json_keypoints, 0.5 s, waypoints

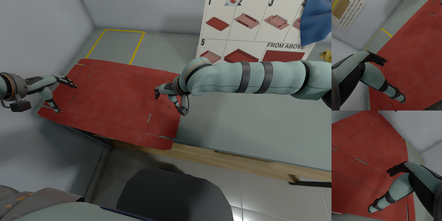R 442 83 821, -1 -1 -100, 37 93 -1, 81, tips 13 -11 103, 18 89 104, 3 89 105. L 356 410 900, 0 0 -100, -100 0 0, 81, tips 13 10 103, 18 -89 104, 3 -89 105. Base. Head 12 48. Camera 197 18 1237, 44 14 -89, 20 -98 -5
{"right": {"points": [443.3, 84.4, 940.5, 423.3, 36.7, 821.1, 460.6, 130.1, 819.9], "thumb": [12.7, -10.5, 103.1], "index": [17.8, 89.1, 104.2], "middle": [3.4, 89.4, 105.0]}, "left": {"points": [357.0, 410.6, 1020.0, 306.1, 410.3, 900.2, 406.7, 410.2, 899.7], "thumb": [12.7, 10.3, 103.3], "index": [17.8, -89.0, 104.3], "middle": [3.4, -89.5, 105.3]}, "base": [0.0, 0.0, 0.000], "head": [0.207, 0.838]}

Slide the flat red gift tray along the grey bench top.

{"right": {"points": [448.1, 201.0, 935.7, 432.3, 151.7, 816.4, 461.8, 247.5, 815.1], "thumb": [12.8, -10.3, 102.8], "index": [17.8, 89.0, 104.3], "middle": [3.2, 89.5, 105.2]}, "left": {"points": [357.2, 410.7, 1019.6, 306.3, 410.3, 899.9, 406.9, 410.1, 899.4]}, "head": [0.204, 0.838]}
